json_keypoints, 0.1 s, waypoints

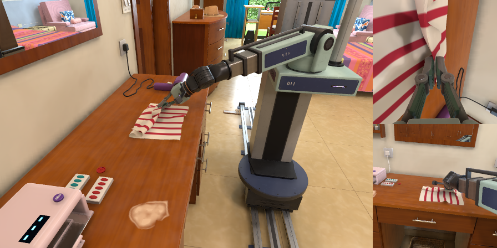R 331 -635 49, 0 -79 -62, 0 -62 79, 3. Base. Camera 1211 -388 505, -85 -13 -52, -16 99 1
{"arm": {"points": [330.9, -540.6, 122.8, 331.3, -628.2, 39.9, 331.4, -642.1, 57.8]}, "base": [0.0, 0.0, 0.000]}

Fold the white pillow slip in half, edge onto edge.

{"arm": {"points": [331.2, -541.7, 124.2, 331.4, -627.1, 39.0, 331.4, -643.1, 58.7]}, "base": [-0.2, 0.0, 0.000]}
